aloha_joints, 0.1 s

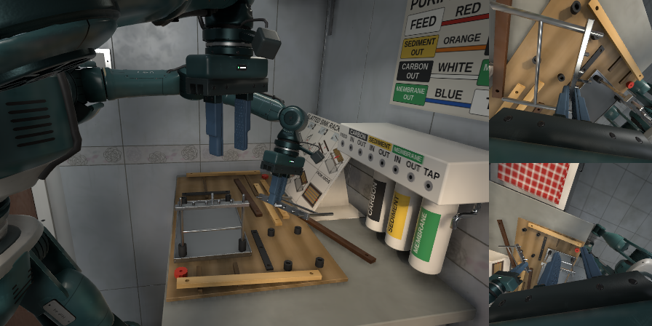R joints 109 33 -85 101 -72 101 -58, 421 -111 326, 1 0 -100, -78 -63 -1, 38. L joints 94 21 -113 58 120 -79 -27, 554 145 114, -21 -17 -96, -81 -52 27, 7. Torso joints 404. Base. Camera 398 -526 432, 11 95 -31, 99 -10 3
[1.642, 0.372, -1.974, 1.011, 2.099, -1.381, -0.464, 0.07, 1.898, 0.578, -1.483, 1.769, -1.249, 1.766, -1.017, 0.35, 0.404, 0.000, 0.000, 0.000]

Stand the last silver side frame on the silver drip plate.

[1.637, 0.466, -1.926, 1.038, 2.199, -1.398, -0.463, 0.00, 1.899, 0.578, -1.483, 1.769, -1.249, 1.767, -1.017, 0.35, 0.404, 0.000, 0.000, 0.000]
